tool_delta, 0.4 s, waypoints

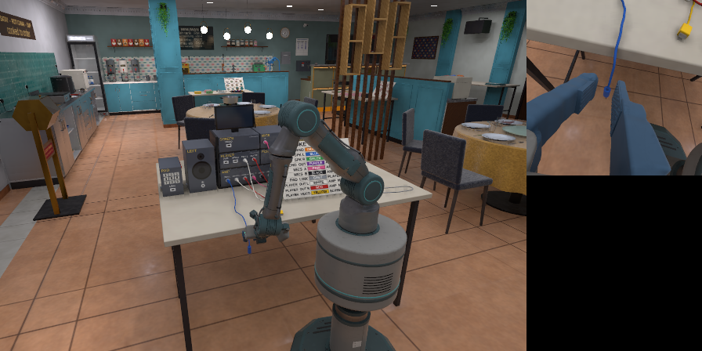R -45 715 1149, -25 64 72, 96 7 27, 24. Base. Camera 1511, 0 36 93, 100 1 0

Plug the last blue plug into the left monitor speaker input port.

R477504517501500490500 B500500500
